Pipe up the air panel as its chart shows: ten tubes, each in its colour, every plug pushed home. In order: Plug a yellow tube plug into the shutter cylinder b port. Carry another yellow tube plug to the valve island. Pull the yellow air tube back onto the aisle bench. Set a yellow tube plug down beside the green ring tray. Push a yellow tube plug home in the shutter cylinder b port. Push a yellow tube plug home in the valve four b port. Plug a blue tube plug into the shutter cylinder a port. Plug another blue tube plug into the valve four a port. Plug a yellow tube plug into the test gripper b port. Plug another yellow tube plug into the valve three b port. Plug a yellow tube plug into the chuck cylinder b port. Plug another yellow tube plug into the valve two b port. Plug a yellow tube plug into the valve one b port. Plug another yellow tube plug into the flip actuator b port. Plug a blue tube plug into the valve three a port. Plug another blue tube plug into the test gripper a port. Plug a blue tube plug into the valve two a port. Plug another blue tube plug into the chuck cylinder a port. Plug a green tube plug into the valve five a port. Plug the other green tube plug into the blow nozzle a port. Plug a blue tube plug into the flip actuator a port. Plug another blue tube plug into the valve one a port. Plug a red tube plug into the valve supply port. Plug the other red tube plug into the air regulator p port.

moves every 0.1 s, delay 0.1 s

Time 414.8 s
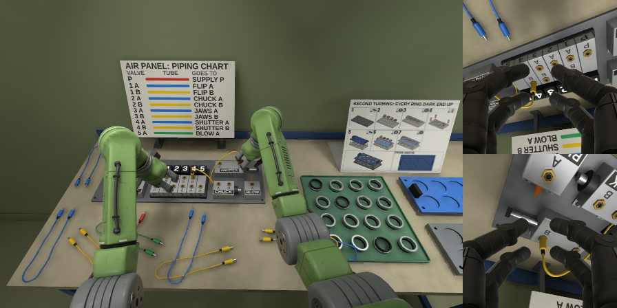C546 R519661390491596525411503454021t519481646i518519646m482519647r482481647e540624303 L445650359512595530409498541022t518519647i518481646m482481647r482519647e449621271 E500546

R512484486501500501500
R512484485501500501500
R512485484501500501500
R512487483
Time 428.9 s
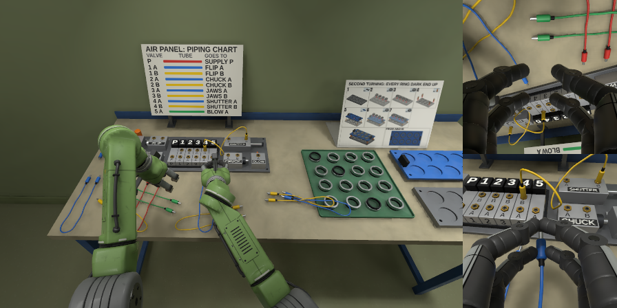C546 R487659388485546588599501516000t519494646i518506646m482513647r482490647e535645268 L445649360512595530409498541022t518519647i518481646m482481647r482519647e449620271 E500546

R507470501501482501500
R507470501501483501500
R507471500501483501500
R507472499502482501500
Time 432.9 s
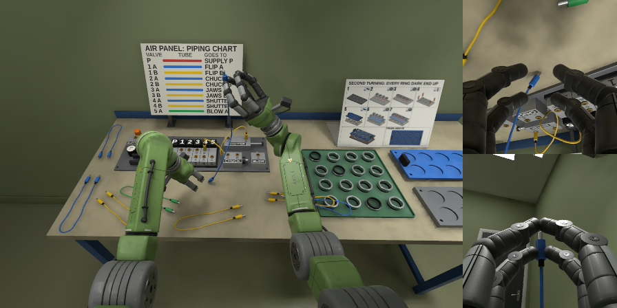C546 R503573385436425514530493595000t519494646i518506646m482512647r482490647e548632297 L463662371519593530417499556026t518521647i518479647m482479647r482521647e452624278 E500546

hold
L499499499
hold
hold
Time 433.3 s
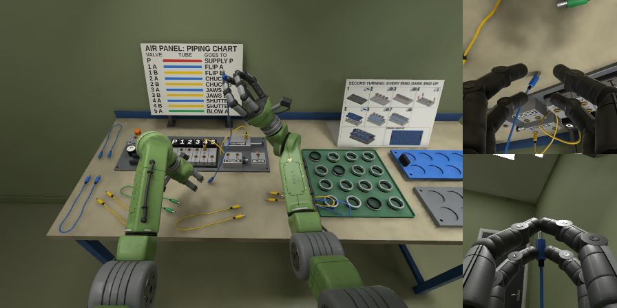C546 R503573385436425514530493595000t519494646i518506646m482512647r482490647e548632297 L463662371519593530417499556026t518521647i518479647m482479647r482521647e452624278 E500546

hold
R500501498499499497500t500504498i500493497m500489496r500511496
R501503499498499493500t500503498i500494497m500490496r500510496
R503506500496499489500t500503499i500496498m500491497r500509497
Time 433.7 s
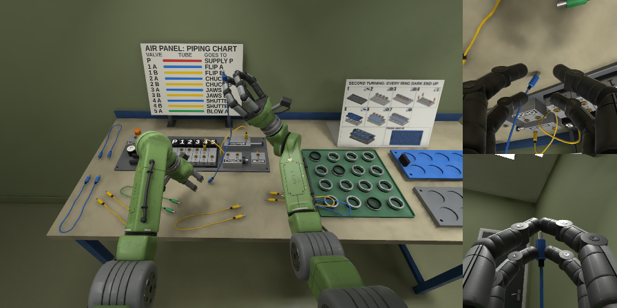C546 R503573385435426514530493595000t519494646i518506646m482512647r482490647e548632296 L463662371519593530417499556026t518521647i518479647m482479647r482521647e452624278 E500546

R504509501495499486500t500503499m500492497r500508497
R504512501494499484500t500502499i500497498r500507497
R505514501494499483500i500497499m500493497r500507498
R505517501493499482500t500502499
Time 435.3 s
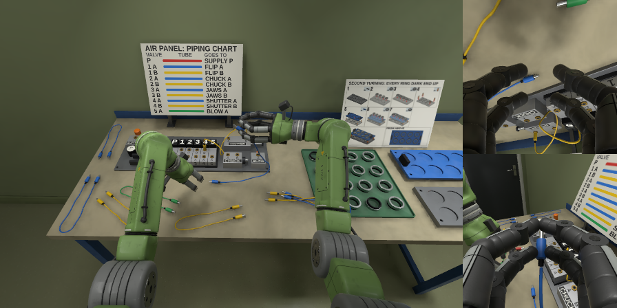C546 R511615389406515531531501595000t519494646i518507646m482513647r482490648e559630295 L462662371519593530417499556026t518521647i518479647m482479647r482521647e452624278 E500546

R511541499495508486500
R509542499494508487500
R507542499495508489500
R505543499496507491500
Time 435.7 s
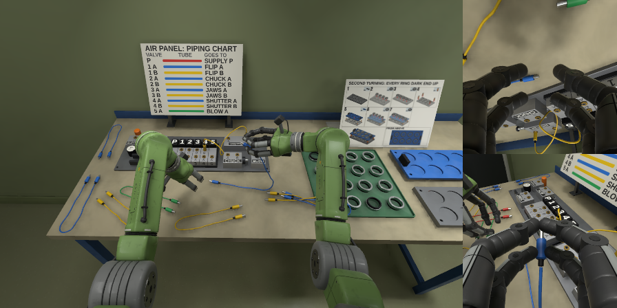C546 R515633390415536538541502591000t519494646i518507646m482513647r482490648e558633290 L462662371519593530417499556026t518521647i518479647m482479647r482521647e452624279 E500546

R503544499496506493500
R501542499497505495500
R499543499498505496500
R499544499498504496500
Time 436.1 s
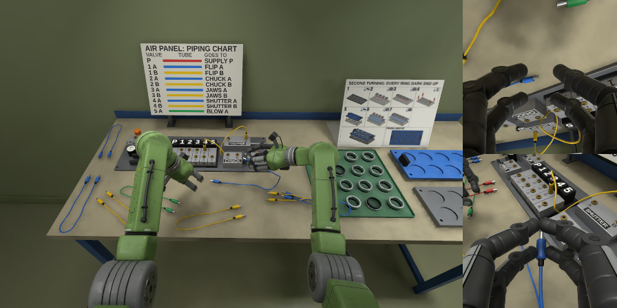C546 R517654390423547543550502587000t519494646i518507646m482513647r482490648e556639285 L463662371519593530417499556026t518521647i518479647m482479647r482521647e452624279 E500546

R499544498498504496500
R499541498499503497500
R499538499499503498500
R499530499
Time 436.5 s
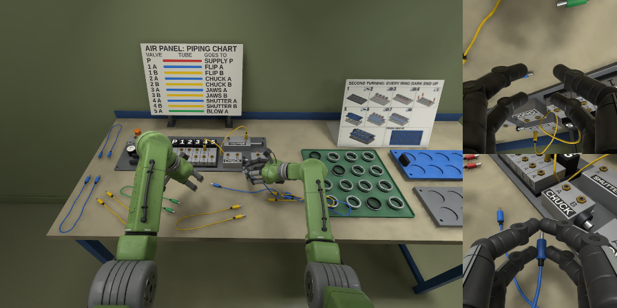C546 R517671390427551545554502584000t519494646i518507646m482513647r482490648e555641282 L463662371519593530417499556026t518521647i518479647m482479647r482521647e452624279 E500546

R499520499
R500510499
hold
L500499498
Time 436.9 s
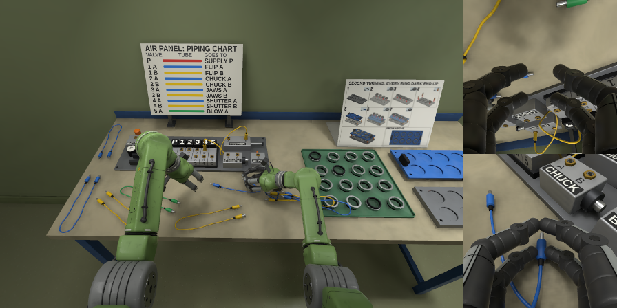C546 R517680390428552546555502584000t519494646i518507646m482513647r482490648e554642282 L463662371519593530417499556026t518521647i518479647m482479647r482521647e452624278 E500546

hold
hold
hold
R500500500
hold
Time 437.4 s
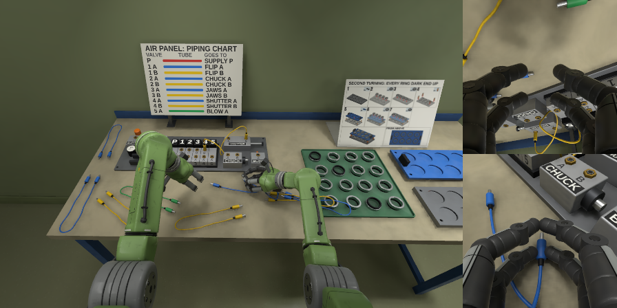C546 R517680390428552546555502583000t519494646i518507646m482513647r482490648e554642282 L463662371519593530417499556026t518521647i518479647m482479647r482521647e452624278 E500546

hold
hold
hold
R501500499t500501500i500498499r500506498
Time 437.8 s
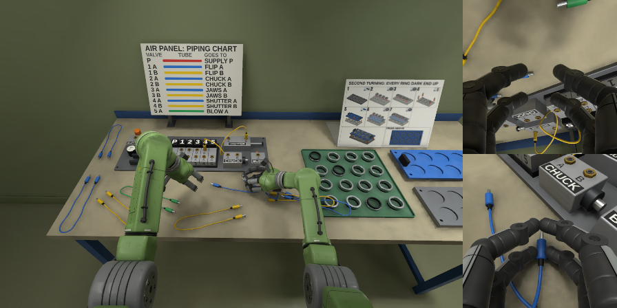C546 R517681390428552546555502583000t519494646i518507646m482513647r482490648e554642282 L463662371519593530417499556026t518521647i518479647m482479647r482521647e452624278 E500546

Rt500499500i500501499m500496498r500503498
Rt500494500i500506500m500501499r500497499
Rt500490500i500509500m500504499r500494499
Ri500509501m500505500r500494500
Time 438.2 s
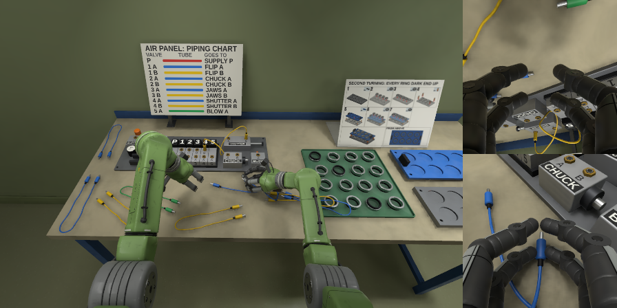C546 R517681390428552546555502583004t519490646i518510646m482513647r482488647e554642282 L463662371519593530417499556026t518521647i518479647m482479647r482521647e452624278 E500546

Rr500496500
Rm500502500
hold
hold
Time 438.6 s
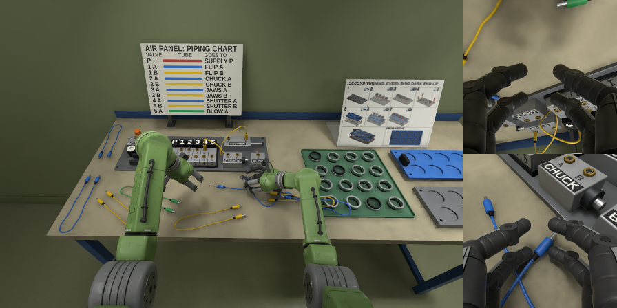C546 R517681390428552546555502583018t519483646i518517646m482517647r482483647e554642282 L463662371519593530417499556026t518521647i518479647m482479647r482521647e452624278 E500546

hold
hold
hold
R499497500500503500500t500498500i500502500m500501500r500499500
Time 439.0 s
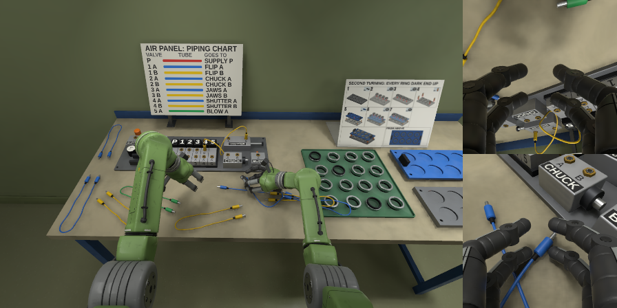C546 R517681390428552546555502583018t519483646i518517647m482517646r482483647e554642282 L463662371519593530417499556026t518521647i518479647m482479647r482521647e452624278 E500546

R499495501500505500500
R498492502500508500500i500501500
R498490503500511500500r500499500
R497492502500513500500
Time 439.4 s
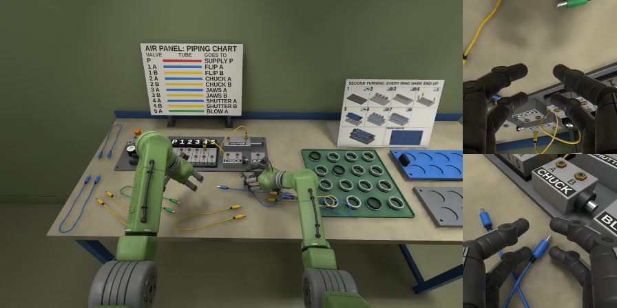C546 R517679392433553552562502578021t519481646i518519647m482518647r482482647e554643280 L463662371519593530417499556026t518521647i518479647m482479647r482521647e452624278 E500546

R498495501501514500500
R498497500501514500500
R499498499500514500500
R499499499500515500500
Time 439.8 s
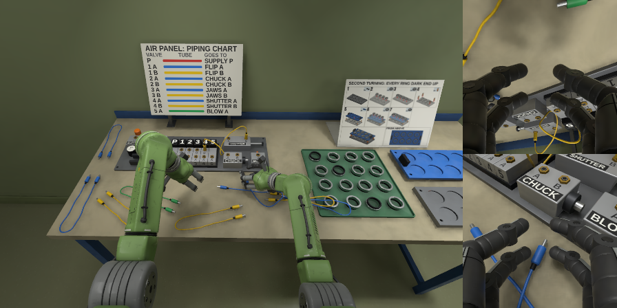C546 R517677393444552564576502564021t519481646i518519647m482518647r482481647e551645274 L463662371519593530417499556026t518521647i518479647m482479647r482521647e452624279 E500546

R499500499501515500500
R499500499501515500500
R499499498501514500500
R500500498501514500500
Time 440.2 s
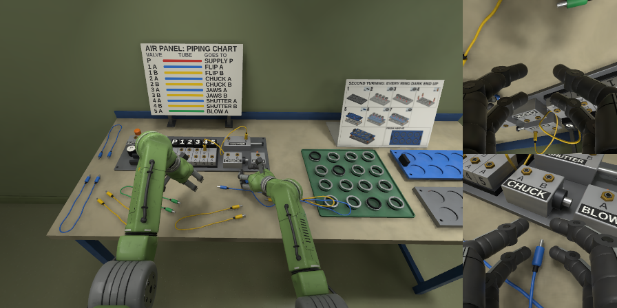C546 R517677394459552575588502547021t519481646i518519647m482518647r482481647e549647269 L463662371519593530417499556026t518521647i518479647m482479647r482521647e452624279 E500546

R500500499501513500500
R500500499501511500500
R500499499501508500500
hold
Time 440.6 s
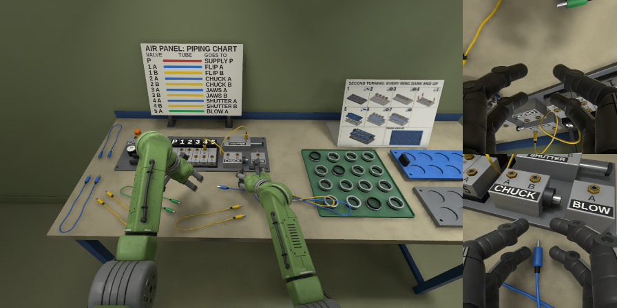C546 R518677394472551581595502531021t519481646i518519647m482518647r482481647e547647266 L463662371519593530417499556026t518521647i518479647m482479647r482521647e452624279 E500546

hold
hold
R499504498502501501500e500496498
R497509497503502501500
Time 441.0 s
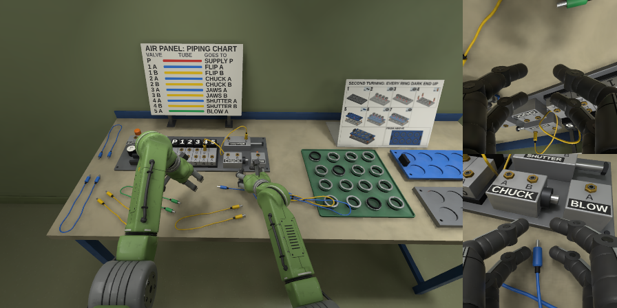C546 R518677394474551582596502529021t519481646i518519647m482518647r482481647e547647265 L463662371519593530417499556026t518521647i518479647m482479647r482521647e452624279 E500546

R497511497503502501500
R499510498
R500505499501500500500
hold
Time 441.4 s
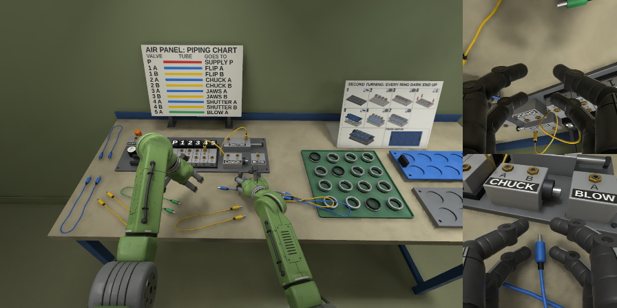C546 R517683393475548584596502527021t519481646i518519647m482518647r482481647e547648264 L463663371519593530417499556026t518521647i518479647m482479647r482521647e452624278 E500546

hold
Rt500502500i500497500m500497500r500503500
Rt500504500i500495500m500495500r500505500
Rt500504500i500495500r500506500
Rt500504500i500495500m500495500r500506499
Rt500504500i500495500m500495500r500506499
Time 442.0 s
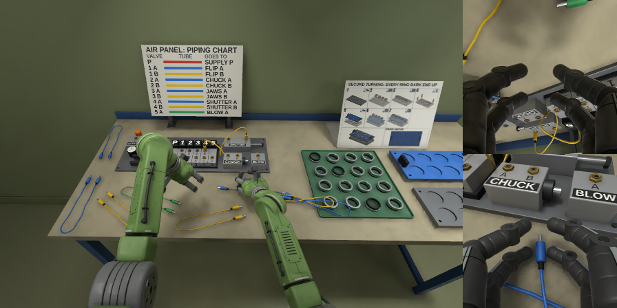C546 R517683393475548584596502527014t519485646i518515647m482515647r482484647e547648264 L463663371519593530417499556026t518521647i518479647m482479647r482521647e452624279 E500546

Rt500504500i500495500m500495500r500506499
Rt500504500i500495500m500499500r500501500
Rt500504501i500495500m500500499
Rt500504500i500495500
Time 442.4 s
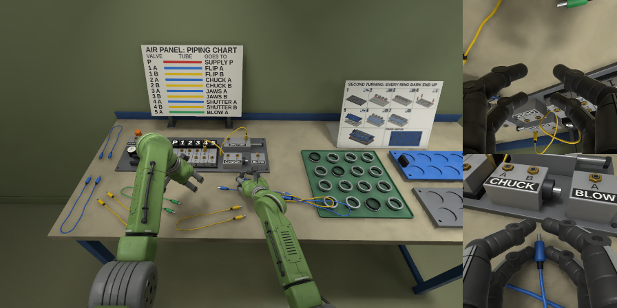C546 R517683393475548584596502527004t519490646i518509647m482512647r482487647e547648264 L463663371519593530417499556026t518521647i518479647m482479647r482521647e452624279 E500546

Rt500505500
Rt500502498i500496498m500495498r500505498
Rt500505497i500492495m500489496r500510496
Rt500505497i500490495m500488496r500512496
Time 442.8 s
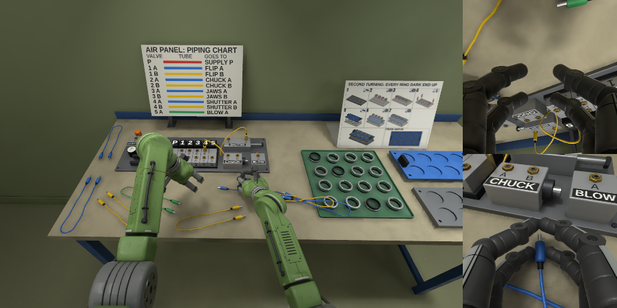C546 R517683393475548584596502527000t519493647i518506647m482513646r482487647e547648264 L463663371519593530417499556026t518521647i518479647m482479647r482521647e452624279 E500546

Rr500511496
hold
R500499499i500493497m500491497r500510496
R500494499500499500500t500504498i500494497m500492497r500509497
R500486499i500495497m500493497r500508497
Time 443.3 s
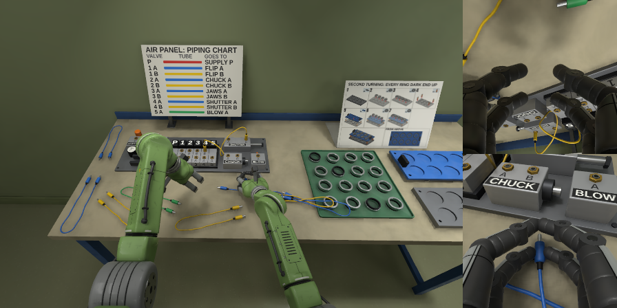C546 R517683393475548584596502527000t519493646i518505646m482511646r482488647e547648264 L463663371519593530417499556026t518521647i518479647m482479647r482521647e452624279 E500546

R500476500500497500500t500503499i500495498
R500469499500496500500i500495498m500494498r500507498
R499466499500493500500i500496498
R498466498500491500500t500503499r500506498
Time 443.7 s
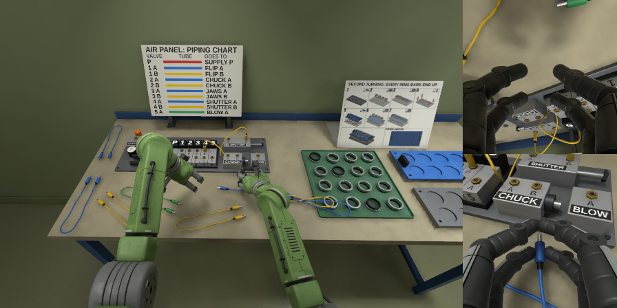C546 R517675393472548583595502531000t519493646i518505646m482511646r482488647e547647264 L463663371519593530417499556026t518521647i518479647m482479647r482521647e452624278 E500546

R496465498501488500500i500496498m500494498
R495465497501486501500t500502499
R494466496501485501500
R493465496501485501500
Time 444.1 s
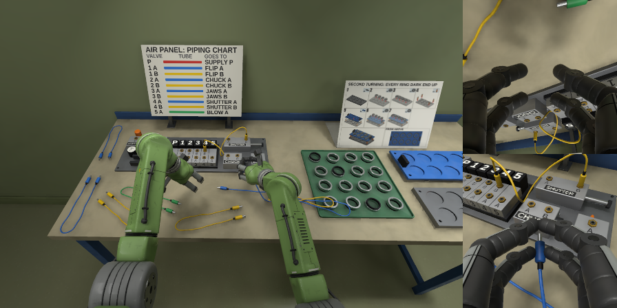C546 R515661392459547578589501546000t519493646i518506646m482512647r482488647e548645266 L463663371519593530417499556026t518521647i518479647m482479647r482521647e452624278 E500546

R493466496501484501500
R492467497502484501500
R492467498502484502500
R492467497503484503500m500495498
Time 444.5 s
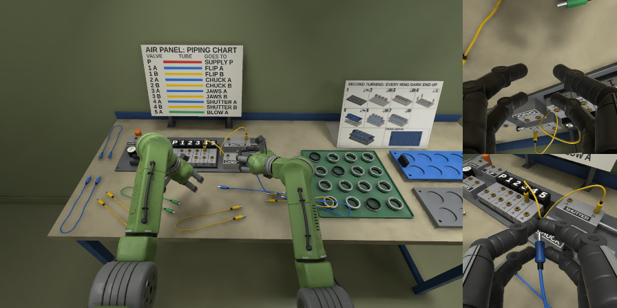C546 R511647391442545568577501564000t519493646i518505646m482512647r482488647e549642273 L463663371519593530417499556026t518521647i518479647m482479647r482521647e452624278 E500546

R492466497504484505500
R491468496505484506500
R492469496505484508500
R492470497506484509500
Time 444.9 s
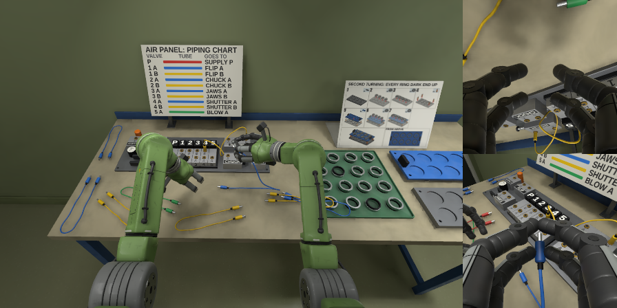C546 R506633389426537556560501580000t519493646i518505646m482512647r482488647e551638280 L463663371519593530417499556026t518521647i518479647m482479647r482521647e452624278 E500546

R491469497506484510500
R490469497506485512500
R491469497506488513500
R491469497506490514500
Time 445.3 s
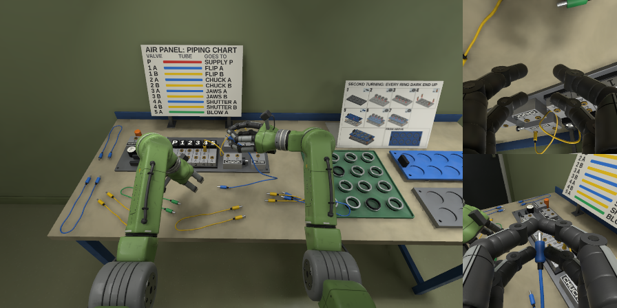C546 R501618387409519538539501592000t519493646i518505646m482512647r482488647e554632289 L463663371519593530417499556026t518521647i518479647m482479647r482521647e452624278 E500546

R490468496506492514500
R490468496506495515500
R491469496506496516500
R491469496507497518500
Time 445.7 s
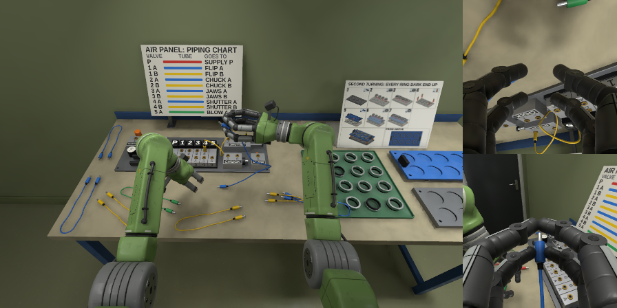C546 R498606386405500530530500595000t519493646i518505646m482512647r482488647e554631292 L463663371519593530417499556026t518521647i518479647m482479647r482521647e452624278 E500546

R491471497507498518500
R492473497507498518500
R492475497507498518500
R493476498507499519500
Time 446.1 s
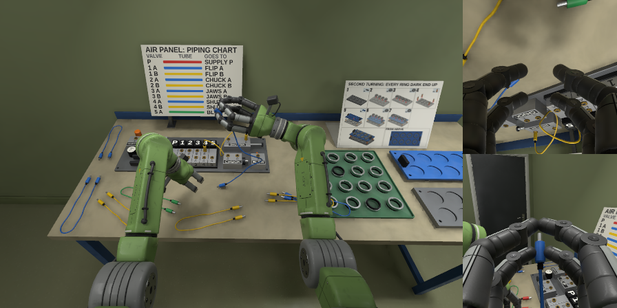C546 R494592385407473525527498596000t519493646i518505646m482512647r482488647e552631292 L463663371519593530417499556026t518521647i518479647m482479647r482521647e452624278 E500546

R493478498507499519500
R494478498507500518500
R494479497507500518500
R495480498507501518500
